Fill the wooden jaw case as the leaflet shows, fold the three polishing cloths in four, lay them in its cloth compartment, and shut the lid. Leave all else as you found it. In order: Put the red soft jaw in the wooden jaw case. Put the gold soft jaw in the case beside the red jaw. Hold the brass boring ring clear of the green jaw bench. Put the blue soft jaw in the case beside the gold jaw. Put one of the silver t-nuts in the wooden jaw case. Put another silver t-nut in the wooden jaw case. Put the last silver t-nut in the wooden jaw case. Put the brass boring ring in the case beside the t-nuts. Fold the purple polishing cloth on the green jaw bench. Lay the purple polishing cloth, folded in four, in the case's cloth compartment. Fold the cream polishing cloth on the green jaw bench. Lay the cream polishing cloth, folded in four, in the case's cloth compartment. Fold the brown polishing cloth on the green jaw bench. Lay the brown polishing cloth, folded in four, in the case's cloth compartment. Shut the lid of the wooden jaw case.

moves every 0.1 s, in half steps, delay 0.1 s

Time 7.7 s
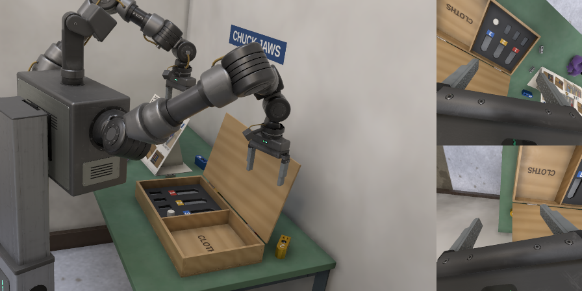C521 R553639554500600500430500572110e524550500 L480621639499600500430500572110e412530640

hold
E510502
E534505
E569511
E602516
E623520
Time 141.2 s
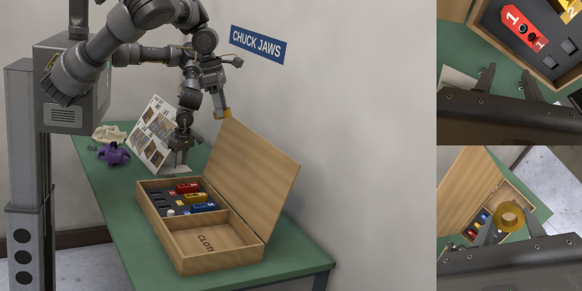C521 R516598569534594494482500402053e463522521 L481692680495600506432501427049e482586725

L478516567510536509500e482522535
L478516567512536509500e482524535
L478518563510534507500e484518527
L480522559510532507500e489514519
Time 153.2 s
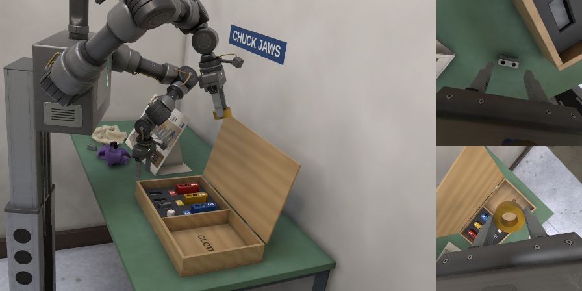C521 R516598569534594494482500402053e464521521 L445707680500600501457501410058e476614727

hold
hold
L500502500
L500508500
L500516500498498502500
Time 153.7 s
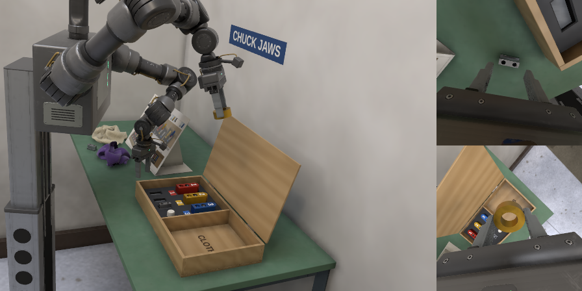C521 R516598569534594494482500402053e464521521 L445708680501600501457501410058e476614728

L500524502
L500530502
L498534502500498500500
L500534500
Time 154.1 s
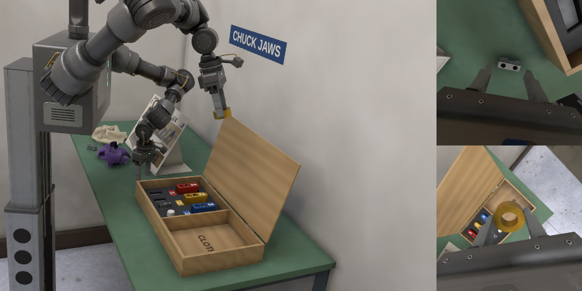C521 R516598569534594494482500402053e464521521 L445712680500600500458500409058e474617730

L500532500
L500526500
L500518500
hold
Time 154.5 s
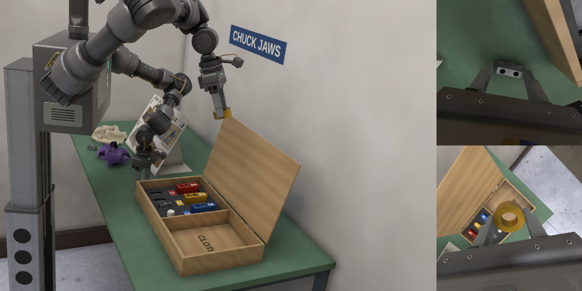C521 R516598569534594494482500402053e464521521 L445718680499600500459500409058e471621731

L500502500
hold
hold
L498500500500500500460
L498500500500500500460
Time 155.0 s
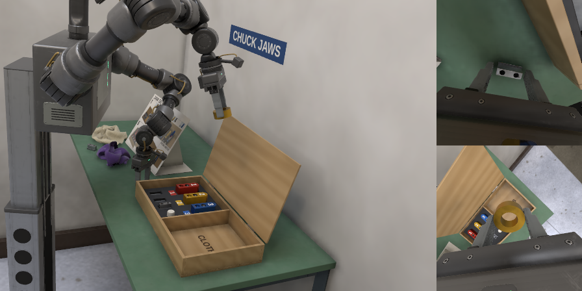C521 R516598569534594494482500402053e464521521 L446719680500600500459500409058e471622732

L500500502500500500460
L500500500500500500460
L500500500500500500490
L500500500500500500490
L500500500500500500490
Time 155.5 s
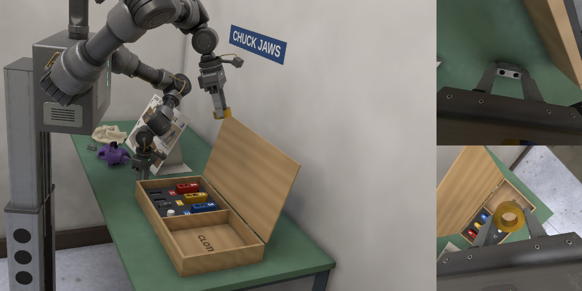C521 R516598569534594494482500402053e464521521 L445719680500600500459500409045e471622731

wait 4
L500496500
L500494500
L498488500
L498482500
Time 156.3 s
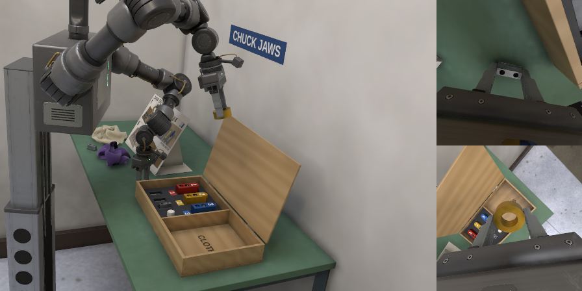C521 R516598569534594494482500402053e464521521 L446718680500600500459500409045e471622731

L500472500
L500462500
L502452502
L502444502
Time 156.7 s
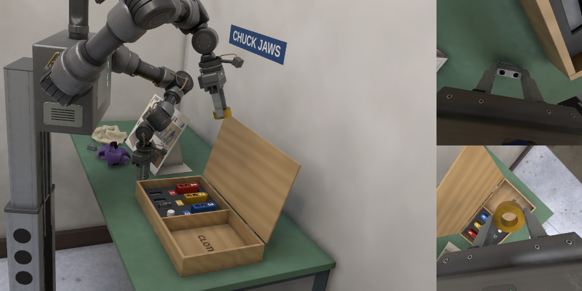C521 R516598569534594494482500402053e464521521 L446713680500600500459500409045e472619731

L502440500500502500500e527450488
L504438496500504500500e529446482
L509442490500508500500e529444476
L513450481500512500500e530450470
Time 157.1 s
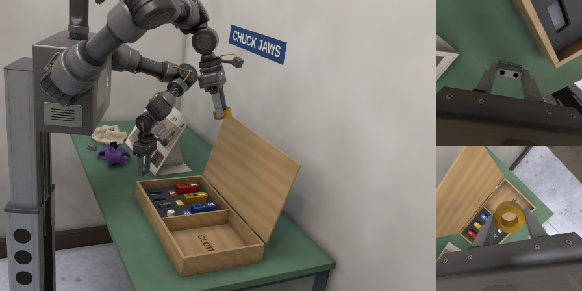C521 R516598569534594494482500402053e464521521 L447700680500600500457500410045e478608728

L520462469500520500500e528460460
L525474457500526500500e527472454
L531484448500532500500e525478447
L533492444500536500500
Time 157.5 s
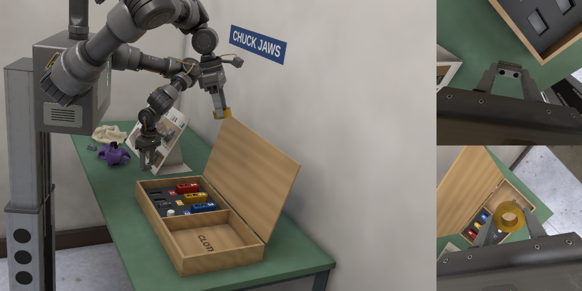C521 R516598569534594494482500402053e464522521 L450695674500600500446500416045e482603722

L536496438500538500500
L536496438500540500500
L536496436500540500500
L536498438500538498500
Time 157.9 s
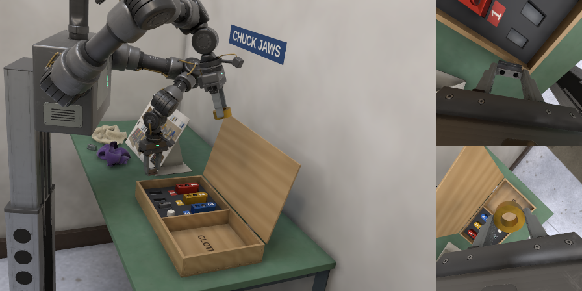C521 R516598569534594494482500402053e464521521 L457694663499600500427499432045e486600712

L536500438500536498500
L534502440500534498500
L532506442500528500500
L529512444500520500500
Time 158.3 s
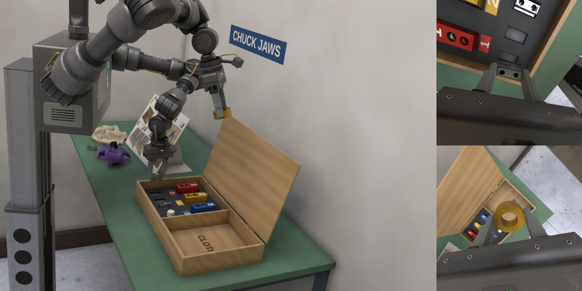C521 R516598569534594494482500402053e464521521 L465695650500600500412500452045e488600699

L523520451500512500500
L516526461498508500500
L512530471e498518472
L509530481e497516478
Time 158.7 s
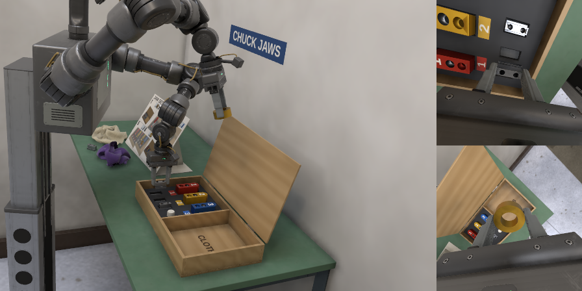C521 R517598569534594494482500402053e464522521 L468700642499600500409499458045e489603693

L505526488e497516486
L500522494e494522494
L500516498e496516498
L500512502
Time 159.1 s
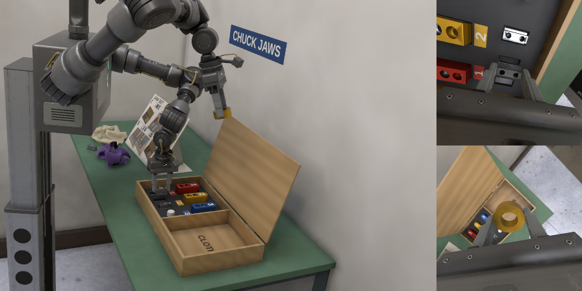C521 R517598569534594494482500402053e464521521 L469704640500600499409499458045e488605691

hold
hold
L498498500
hold
L498498500502500500500
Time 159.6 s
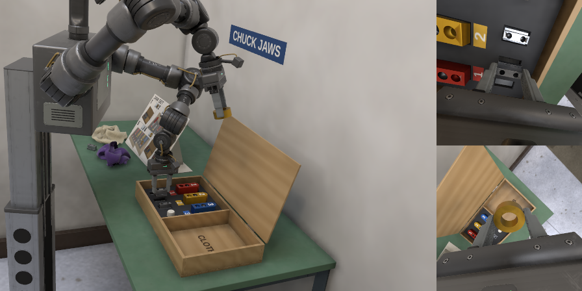C521 R517598569534594494482500402053e464522521 L469705641500600499409499458045e488607691

hold
hold
hold
L500502500
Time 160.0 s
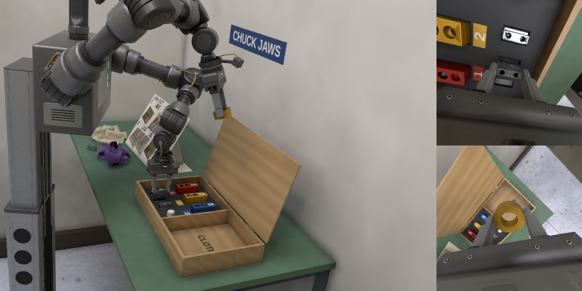C521 R516598569534594494482500402053e464522521 L469705640500600500409500458045e488606691

L500508500
L500514500
L500518502
L500518502
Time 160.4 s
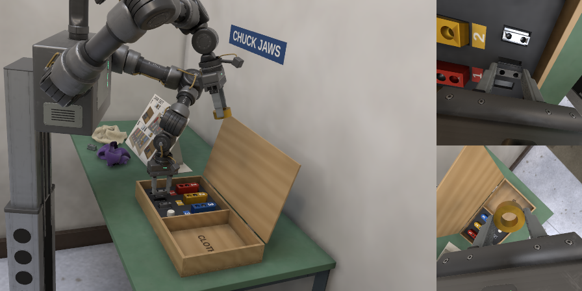C521 R516598569534594494482500402053e464522521 L469707640499600500409499458045e488608691

L500516502
L498514500
L498514500
L498514500
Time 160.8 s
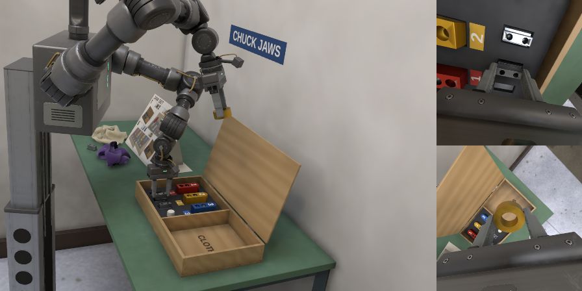C521 R517598569534594494482500402053e464522521 L469710641499600500409500458045e487610691

L500512500
L500510500
L500508500
hold
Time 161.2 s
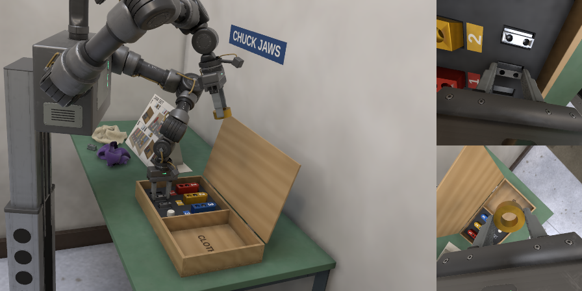C521 R517598569534594494482500402053e464522521 L469713641499600500409500458045e486612691

hold
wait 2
L498500500500500500513
hold
hold
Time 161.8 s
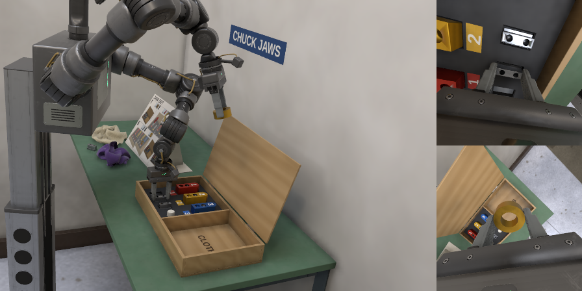C521 R516598569534594494482500402053e464522521 L469713641499600500409499458051e486613691

hold
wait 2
L500492502
L500482502
L500466500
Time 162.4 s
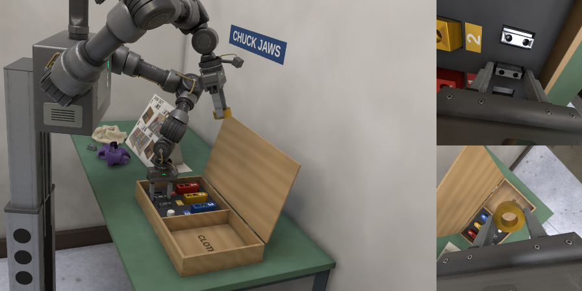C521 R516598569534594494482500402053e464522521 L469712641499600500409499458058e486612691

L498454500
L498444506500498500500
L493440516500494500500
L484448531500488502500
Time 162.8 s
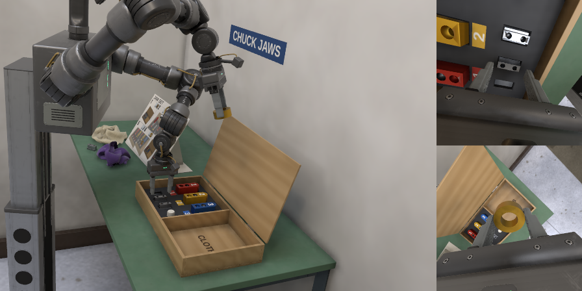C521 R516598569534594494482500402053e464522521 L469705641499600500409499458058e488607691

L475460549498482506500
L464478572497476510500
L459488586497470510500
L454496595497466510500e476500607
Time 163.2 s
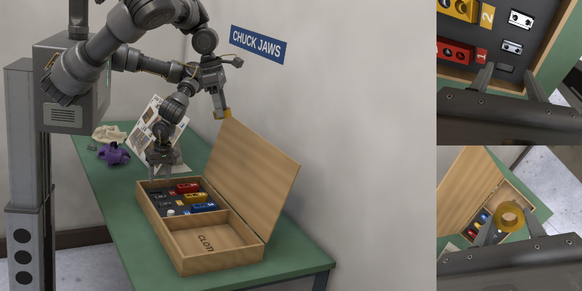C521 R516598569534594494482500402053e464522521 L465697649497600499414497449058e488602701

L452498597497464512500e466500608
L452500597499464512500
L452500593499464512500
L453502589499464510500
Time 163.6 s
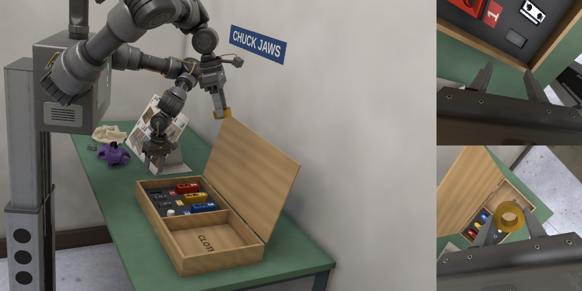C521 R516598569534594494482500402053e464521521 L457696667491599496428490431058e482602721

L453502585499462510500
L455504581502462508500
L457504580502462508500
L457504576502462508500e427492588
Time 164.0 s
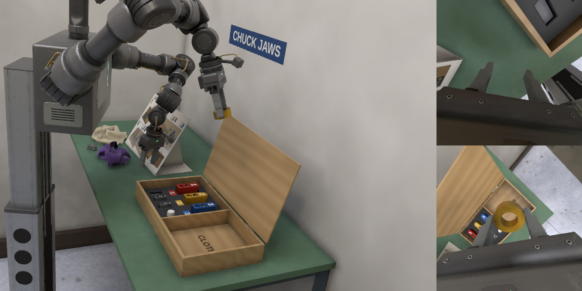C521 R516598569534594494482500402053e464521521 L448697683486599493448487416058e471603742

L455504575501460510500
L457504576504462508500
L457504578504462508500
L457504578504462508500
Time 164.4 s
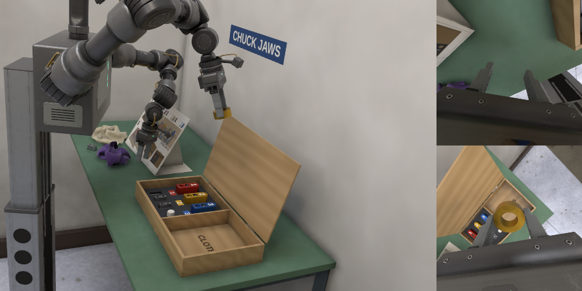C521 R516598569534594494482500402053e464522521 L439697698482598490474486405058e452601762

L457504576502462508500
L455506575502462508500e378494565
L453504575502462506500
L452504573504462504500
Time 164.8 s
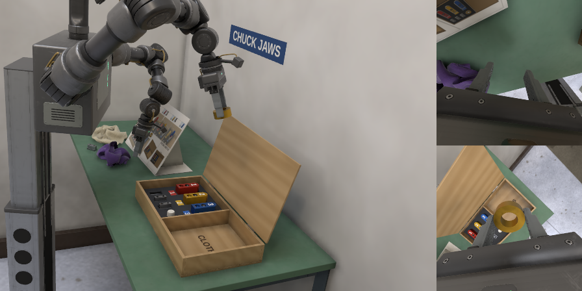C521 R517598569534594494482500402053e464522521 L432698711480597487496486401058e436599772

L448502573504460502500
L444504569506460500500
L440502569506460498500
L438504568506462498500
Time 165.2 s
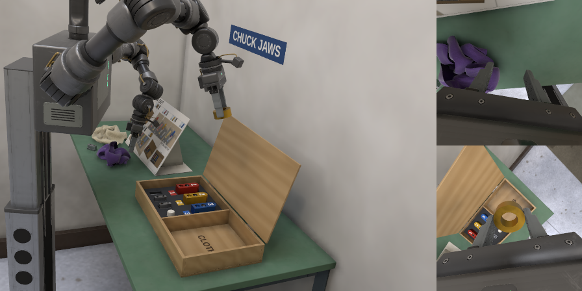C521 R516598569534594494482500402053e464522521 L423699724482597484521488403058e412596780

L436502568506462498500
L436504568508462496500
L436502568508460496500
L438504568508460496500e387466485
